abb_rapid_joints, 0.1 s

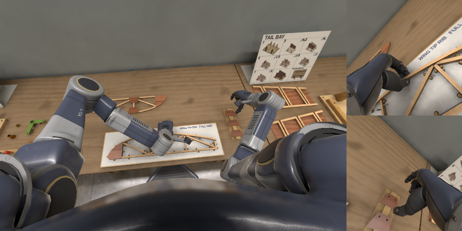R joints 52 11 -15 96 24 -76 -36, 444 -393 94, 0 0 -100, 100 0 0, 52, tips 15 1 125, 15 93 125, 6 43 74, -10 40 66, -21 39 60. L joints 5 67 -133 103 -164 77 -56, 332 -9 39, 1 0 -100, -99 15 -1, 3, tips 15 -37 125, 23 -55 126, 7 -55 126, -10 -43 56, -22 -42 51. Torso joints 736. Base. Head -6 63. Camera 96 -7 717, 45 -4 -89, -10 -100 0
T_ROB_R: MoveAbsJ [51.7,10.7,-15.1,95.9,24.5,-75.6,-35.8], vmax, fine, tool0;
T_ROB_R: g_MoveTo 51.7;
T_ROB_R: Set_thumb [14.6,1.1,124.5];
T_ROB_R: Set_index [14.6,92.5,125.2];
T_ROB_R: Set_middle [6.2,43.1,73.6];
T_ROB_R: Set_ring [-10.1,40.4,65.7];
T_ROB_R: Set_little [-21.4,39.1,59.7];
T_ROB_L: MoveAbsJ [4.6,66.6,-132.7,103.1,-164.1,76.7,-55.6], vmax, fine, tool0;
T_ROB_L: g_MoveTo 3.3;
T_ROB_L: Set_thumb [14.7,-36.9,124.6];
T_ROB_L: Set_index [23.2,-55.5,125.7];
T_ROB_L: Set_middle [6.8,-55.1,125.7];
T_ROB_L: Set_ring [-9.7,-42.6,56.1];
T_ROB_L: Set_little [-21.8,-42.1,50.8];
Set_torso [736.4];
Set_base [0.0,0.0,0.0];
Set_head [-5.7,63.0];

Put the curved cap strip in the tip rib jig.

T_ROB_R: MoveAbsJ [51.7,10.6,-15.1,95.8,24.5,-75.3,-35.9], vmax, fine, tool0;
T_ROB_R: g_MoveTo 52.0;
T_ROB_R: Set_thumb [14.3,1.4,124.5];
T_ROB_R: Set_index [14.7,92.3,125.2];
T_ROB_R: Set_middle [6.2,43.5,73.4];
T_ROB_R: Set_ring [-10.1,40.5,65.5];
T_ROB_R: Set_little [-21.2,39.1,59.8];
T_ROB_L: MoveAbsJ [4.0,66.7,-133.3,102.5,-164.1,76.2,-54.8], vmax, fine, tool0;
T_ROB_L: g_MoveTo 0.0;
T_ROB_L: Set_thumb [15.9,-48.9,120.6];
T_ROB_L: Set_index [22.2,-50.1,123.9];
T_ROB_L: Set_middle [6.3,-48.4,122.9];
T_ROB_L: Set_ring [-9.9,-42.0,56.2];
T_ROB_L: Set_little [-21.5,-42.1,50.8];
Set_torso [737.6];
Set_base [-0.2,0.0,0.0];
